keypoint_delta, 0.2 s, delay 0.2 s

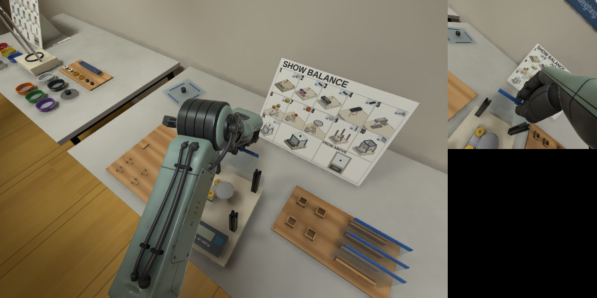R 21 447 349, 3 100 6, 51 -7 86, 0, tips 20 47 148, 31 64 150, 8 64 149, -14 52 67. Base. Camera 661, -2 79 61, 100 3 0

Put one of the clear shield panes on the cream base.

R500511500501500500501500500t501516494i498491496m499492496r500500500 B500500500
